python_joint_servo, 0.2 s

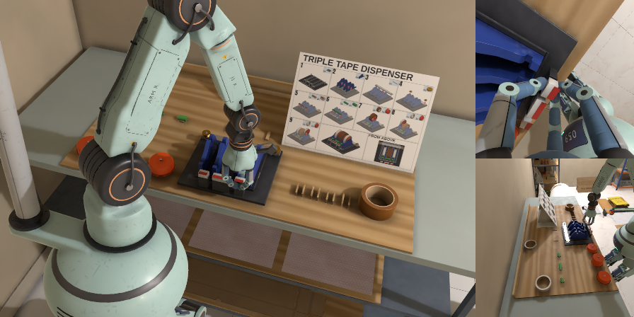R joints 35 20 137 13 18 131, 252 -193 76, -1 0 -100, -100 -3 1, 8, tips 0 -23 146, 5 4 146, -6 4 146. Torso joints 280. Base. Camera -612 -445 1035, 69 21 -69, 32 -95 3
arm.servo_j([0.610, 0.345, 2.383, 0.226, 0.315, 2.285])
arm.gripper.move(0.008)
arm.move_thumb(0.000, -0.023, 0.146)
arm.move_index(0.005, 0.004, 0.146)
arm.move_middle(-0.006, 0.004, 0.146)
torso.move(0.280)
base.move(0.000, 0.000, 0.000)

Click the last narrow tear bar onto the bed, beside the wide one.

arm.servo_j([0.610, 0.348, 2.383, 0.228, 0.312, 2.283])
arm.gripper.move(0.000)
arm.move_thumb(0.000, -0.013, 0.142)
arm.move_index(-0.007, -0.004, 0.138)
arm.move_middle(0.006, -0.003, 0.138)
